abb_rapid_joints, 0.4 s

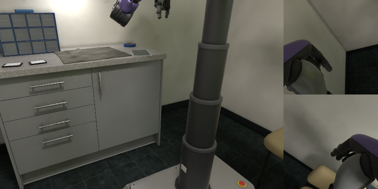R joints 70 5 -66 108 34 -114 78, 658 83 1328, 0 0 -100, 100 0 0, 168, tips 26 -18 216, 37 182 218, 7 183 219, -22 184 213, -49 181 180. L joints -28 25 69 131 51 -92 1, 305 844 1189, 3 -1 -100, -88 -48 -2, 58, tips 26 -24 218, 26 -139 220, 11 -76 129, -18 -70 116, -37 -68 104. Torso joints 759. Camera -663 -636 1231, 43 82 -39, 89 -46 0
T_ROB_R: MoveAbsJ [69.8,4.6,-66.1,108.4,34.3,-114.4,77.6], vmax, fine, tool0;
T_ROB_R: g_MoveTo 168.0;
T_ROB_R: Set_thumb [26.2,-18.5,216.2];
T_ROB_R: Set_index [36.9,182.4,218.3];
T_ROB_R: Set_middle [6.9,183.1,219.3];
T_ROB_R: Set_ring [-21.9,183.8,212.8];
T_ROB_R: Set_little [-49.1,180.7,180.0];
T_ROB_L: MoveAbsJ [-28.2,25.1,68.6,130.5,50.8,-91.7,0.7], vmax, fine, tool0;
T_ROB_L: g_MoveTo 57.9;
T_ROB_L: Set_thumb [26.3,-23.5,217.7];
T_ROB_L: Set_index [26.3,-138.8,219.7];
T_ROB_L: Set_middle [10.7,-76.3,129.0];
T_ROB_L: Set_ring [-17.6,-70.1,115.5];
T_ROB_L: Set_little [-37.0,-68.3,104.2];
Set_torso [758.8];

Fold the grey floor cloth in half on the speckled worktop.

T_ROB_R: MoveAbsJ [69.7,4.7,-66.1,108.5,34.2,-114.3,77.7], vmax, fine, tool0;
T_ROB_L: MoveAbsJ [-32.1,17.2,73.8,129.5,46.7,-88.1,0.0], vmax, fine, tool0;
T_ROB_L: g_MoveTo 58.7;
T_ROB_L: Set_thumb [26.3,-23.2,217.7];
T_ROB_L: Set_index [26.3,-140.3,219.7];
T_ROB_L: Set_middle [10.7,-76.4,130.4];
T_ROB_L: Set_ring [-17.2,-70.3,116.4];
T_ROB_L: Set_little [-36.4,-68.4,104.5];
